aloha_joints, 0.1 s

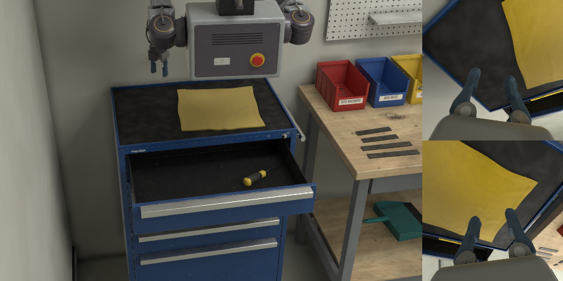R joints 112 -3 42 94 40 -19 -36, 376 -53 287, 0 0 -100, 66 -75 0, 43. L joints 126 1 -3 112 -2 -15 -42, 362 235 290, 0 0 -100, -65 -76 0, 42. Torso joints 740. Base. Camera -1770 273 1363, 83 -10 -55, -11 -99 1
[2.204, 0.011, -0.044, 1.947, -0.031, -0.262, -0.737, 0.59, 1.952, -0.048, 0.725, 1.632, 0.691, -0.333, -0.621, 0.60, 0.740, 0.000, 0.000, 0.000]

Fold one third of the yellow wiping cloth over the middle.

[2.107, -0.078, -0.005, 1.801, -0.047, -0.309, -0.850, 0.55, 1.923, -0.037, 0.612, 1.565, 0.600, -0.357, -0.889, 0.55, 0.740, 0.000, 0.000, 0.000]
